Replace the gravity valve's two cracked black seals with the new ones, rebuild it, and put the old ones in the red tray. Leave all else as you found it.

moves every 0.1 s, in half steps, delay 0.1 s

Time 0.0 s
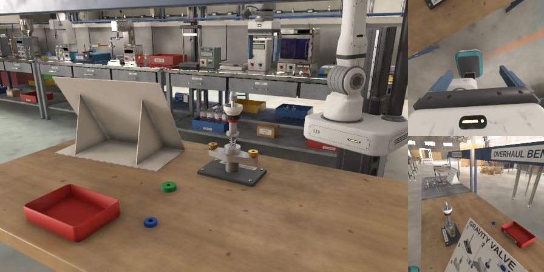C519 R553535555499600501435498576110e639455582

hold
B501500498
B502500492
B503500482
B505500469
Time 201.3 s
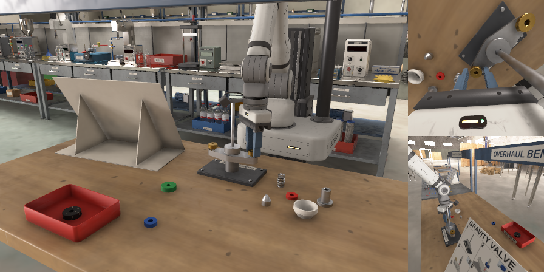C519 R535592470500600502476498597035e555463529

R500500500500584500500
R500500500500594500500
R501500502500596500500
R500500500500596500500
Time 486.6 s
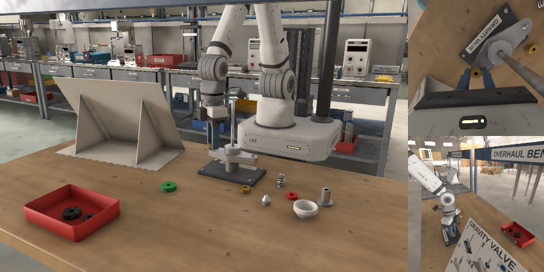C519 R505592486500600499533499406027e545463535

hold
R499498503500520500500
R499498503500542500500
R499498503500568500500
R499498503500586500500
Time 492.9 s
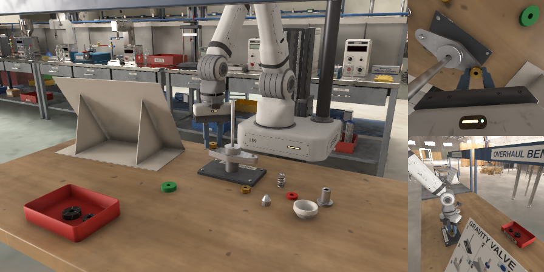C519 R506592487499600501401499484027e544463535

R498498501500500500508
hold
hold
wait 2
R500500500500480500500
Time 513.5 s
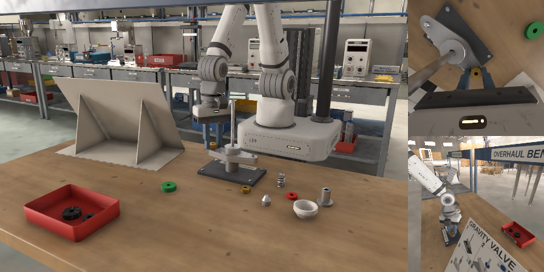C519 R506593487498600500406499467027e544463535

R500500500500524500500
hold
hold
hold
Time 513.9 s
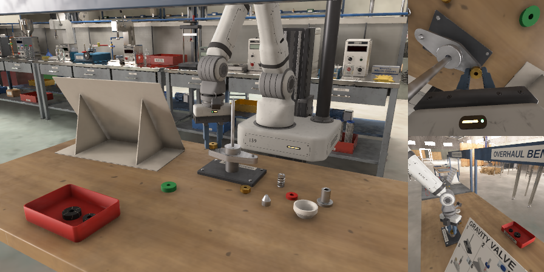C519 R506593487499600501401499484027e544463535

R500500500500500500515
R500500500500500500508
hold
hold
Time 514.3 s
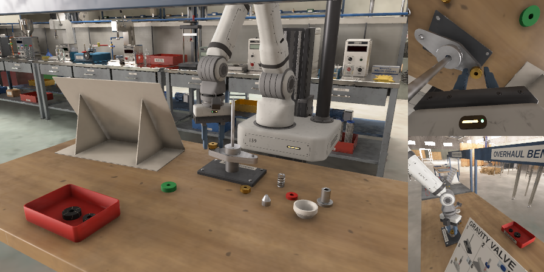C519 R506593487499600501401499484041e544463534

hold
hold
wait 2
R501500502500482500500
R501500502500458500500
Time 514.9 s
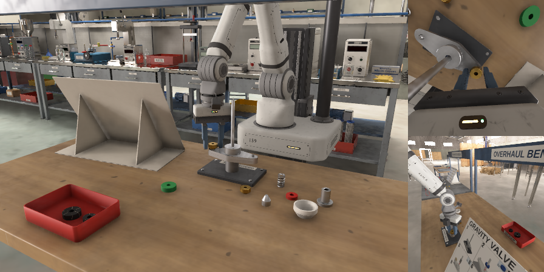C519 R506593487499600501402499483035e544463534

R500498500500432500500
R500498500500414500500
R500500500500406500500
R500500500500404500500
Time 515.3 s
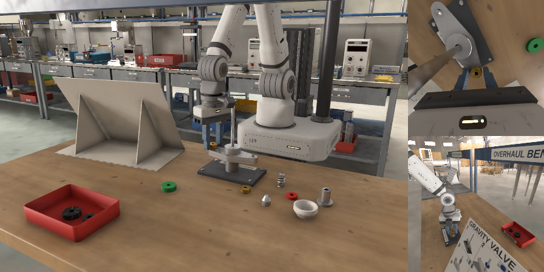C519 R506593487499600500423499436035e544463535

R500500500500404500500
R500500500500404500500
R500500500500404500500
R500500500500408500500
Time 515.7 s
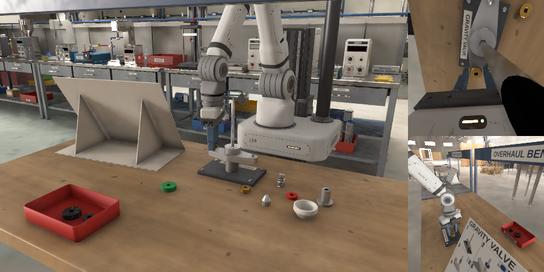C519 R505593487499600499482499402035e544463535

R500500500500424500500
R500500500500444500500
R500498500500470500500
hold
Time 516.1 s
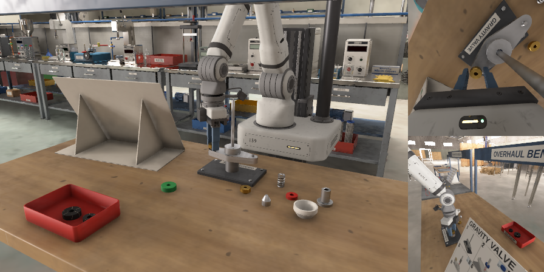C519 R505593486500600499531499405035e544463534

R500500500500498500500
hold
hold
R501498502500500500493
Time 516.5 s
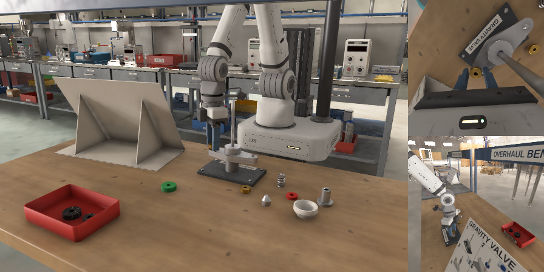C519 R505593486500600499533499406035e544463534

hold
hold
R500500500500502500493
hold
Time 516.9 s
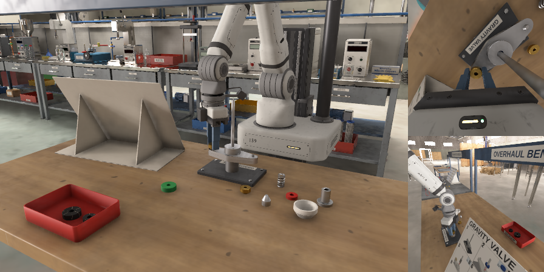C519 R505593486500600499533499406028e545463535

R498500501500500500493
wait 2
R500500500500508500500
R500500500500518500500
R498500501500528500500
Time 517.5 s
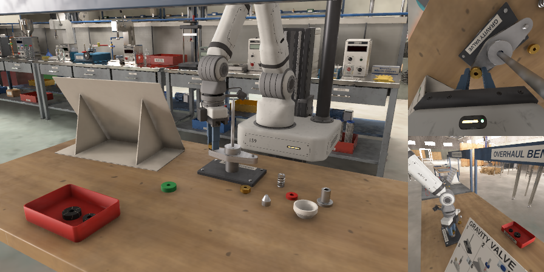C519 R505593486500600499531499405027e545463535

R498500501500536500500
R498500501500540500500
R498500501500540500500
R498500501500540500500
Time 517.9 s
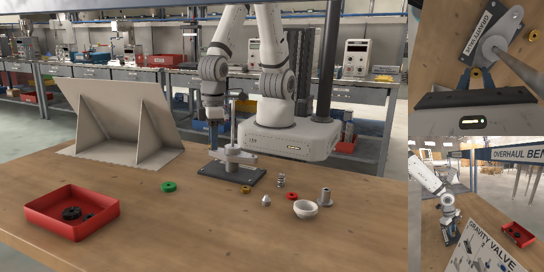C519 R505593487499600499508499400027e544463535

R498500501500540500500
R498500501500540500500
R498500501500540500500
R498500501498540501500
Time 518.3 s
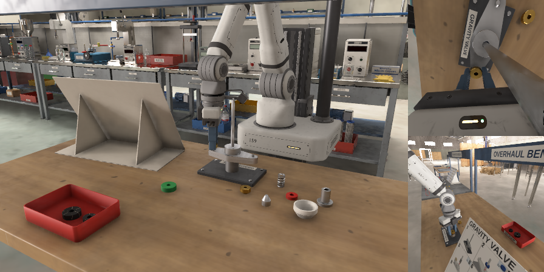C519 R505593487499600499479499402027e544463535

R498500501498540501500
R498500501500540500500
R498500501500542500500
R498500501500542500500
